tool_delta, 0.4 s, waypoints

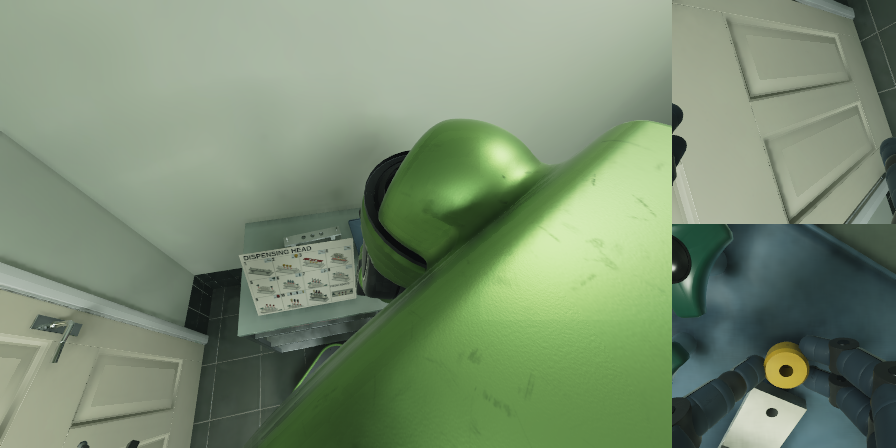R 192 957 511, 1 100 0, -71 0 70, 21, tips 0 -19 145, 12 18 146, -12 18 146. L -571 808 -163, -65 71 28, 65 71 -27, 126, tips 0 75 145, 12 -74 147, -12 -74 147. Base. Head -52 55. Camera 991, 0 82 57, 100 0 0

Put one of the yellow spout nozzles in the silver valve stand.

R499501494500500498485t500511496i500490497m500491497 L500500500 B500500500 E500500
